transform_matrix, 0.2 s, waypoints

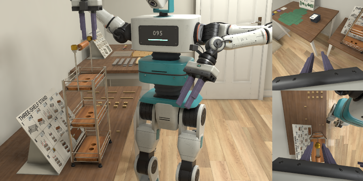R 337 -262 541, 0 -1 -100, -18 98 -1, 39. L 472 233 325, 57 -29 -77, -46 -89 0, 32. Base. Camera 1500 557 729, -85 -43 -31, -44 90 -4
right matrix: -0.984 -0.177 0.002 0.337 -0.177 0.984 -0.008 -0.262 -0.001 -0.008 -1.000 0.541; gripper: 0.039
left matrix: 0.681 -0.457 0.572 0.472 -0.349 -0.890 -0.295 0.233 0.644 0.001 -0.765 0.325; gripper: 0.032
base: 0.000 0.000 0.000

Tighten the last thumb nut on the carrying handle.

right matrix: -0.611 -0.792 0.000 0.336 -0.792 0.611 0.000 -0.262 0.000 0.000 -1.000 0.542; gripper: 0.038
left matrix: 0.674 -0.470 0.569 0.472 -0.357 -0.882 -0.306 0.233 0.646 0.004 -0.763 0.325
